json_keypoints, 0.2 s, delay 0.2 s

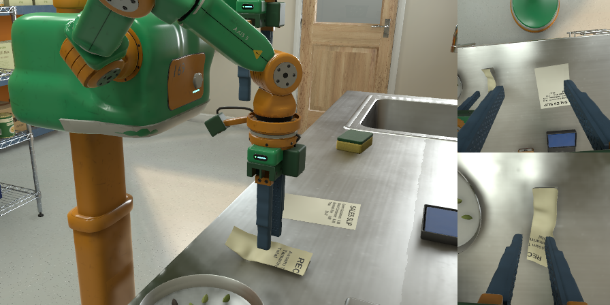R 361 -188 52, 0 1 -100, 5 100 1, 30. L 277 -36 225, 0 0 -100, 0 100 0, 80. Camera 542 -748 374, -38 87 -33, 91 40 1
{"right": {"points": [360.9, -189.1, 171.9, 359.6, -212.8, 51.6, 362.3, -162.9, 52.2]}, "left": {"points": [276.7, -36.6, 345.0, 276.4, 13.6, 225.1, 276.6, -86.4, 225.0]}}

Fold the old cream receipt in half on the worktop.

{"right": {"points": [390.2, -183.3, 163.8, 388.9, -207.3, 43.6, 393.3, -157.5, 44.1]}, "left": {"points": [277.5, -37.1, 344.8, 277.2, 13.2, 224.9, 277.3, -86.8, 224.7]}}
